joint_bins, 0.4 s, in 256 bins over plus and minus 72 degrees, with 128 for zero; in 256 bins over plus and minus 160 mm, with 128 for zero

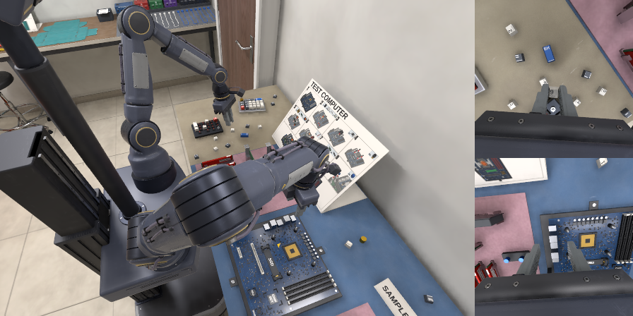R joints 11 26 25 98 -33 66 29, 461 -198 132, 0 0 -100, -2 -100 0, 47. L joints 21 16 4 113 -16 41 -52, 414 308 76, 14 -14 -98, -71 -71 0, 18. Torso joints 505. Base. Camera 189 -512 770, 20 64 -74, 95 -32 -2

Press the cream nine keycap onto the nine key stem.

128 128 128 128 128 128 128 108 130 111 111 148 122 113 177 36 128 128 128 128
